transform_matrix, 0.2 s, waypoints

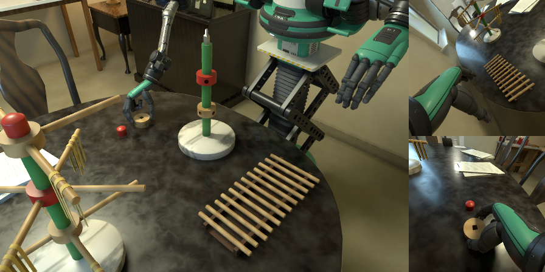R 638 -159 23, 19 45 -87, 92 -38 0, 52, tips 15 12 124, 23 79 126, 6 79 125, -10 40 64, -21 39 58. L 411 444 313, 0 0 -100, -100 0 0, 96, tips 15 12 123, 21 -106 124, 4 -106 125, -13 -107 122, -28 -104 102. Base. Camera 1019 674 627, -50 -61 -61, -78 63 0
right matrix: 0.332 0.924 0.190 0.638 0.805 -0.383 0.453 -0.159 0.491 0.003 -0.871 0.023; gripper: 0.052; thumb: 0.015 0.012 0.124; index: 0.023 0.079 0.126; middle: 0.006 0.079 0.125; ring: -0.010 0.040 0.064; little: -0.021 0.039 0.058
left matrix: 0.001 -1.000 0.000 0.411 -1.000 -0.001 -0.001 0.444 0.001 0.000 -1.000 0.313; gripper: 0.096; thumb: 0.015 0.012 0.123; index: 0.021 -0.106 0.124; middle: 0.004 -0.106 0.125; ring: -0.013 -0.107 0.122; little: -0.028 -0.104 0.102
base: 0.000 0.000 0.000

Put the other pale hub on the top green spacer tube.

right matrix: 0.332 0.924 0.190 0.637 0.805 -0.383 0.453 -0.154 0.491 0.003 -0.871 0.050; gripper: 0.037; thumb: 0.016 0.030 0.122; index: 0.022 0.069 0.125; middle: 0.006 0.069 0.123; ring: -0.010 0.041 0.057; little: -0.021 0.039 0.053
